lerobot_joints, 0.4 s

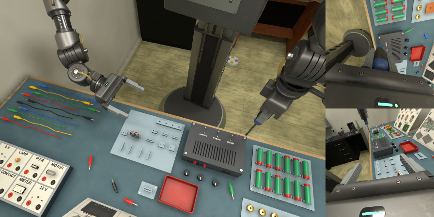R joints 81 39 -123 91 12 40 -113, 512 -85 165, -11 96 -26, 99 11 0, 110. L joints 122 48 -121 134 -71 10 71, 398 314 243, 0 0 -100, 98 -19 0, 29. Torso joints 779. Base. Camera 777 200 719, -45 -28 -85, -50 86 -2
{"right_j1.pos": 81.4, "right_j2.pos": 38.9, "right_j3.pos": -123.5, "right_j4.pos": 91.4, "right_j5.pos": 12.2, "right_j6.pos": 39.7, "right_j7.pos": -113.3, "right_grip.pos": 100, "left_j1.pos": 121.8, "left_j2.pos": 48.0, "left_j3.pos": -120.7, "left_j4.pos": 134.2, "left_j5.pos": -71.2, "left_j6.pos": 10.5, "left_j7.pos": 71.3, "left_grip.pos": 27, "t1.pos": 779.1, "forward.pos": 0.0, "left.pos": 0.0, "turn_left.pos": 0.0}

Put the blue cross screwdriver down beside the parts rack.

{"right_j1.pos": 81.2, "right_j2.pos": 38.8, "right_j3.pos": -123.5, "right_j4.pos": 91.3, "right_j5.pos": 12.3, "right_j6.pos": 39.6, "right_j7.pos": -113.4, "right_grip.pos": 100, "left_j1.pos": 120.4, "left_j2.pos": 39.7, "left_j3.pos": -118.0, "left_j4.pos": 131.2, "left_j5.pos": -68.6, "left_j6.pos": 12.3, "left_j7.pos": 64.7, "left_grip.pos": 0, "t1.pos": 780.7, "forward.pos": 0.0, "left.pos": 0.0, "turn_left.pos": 0.0}
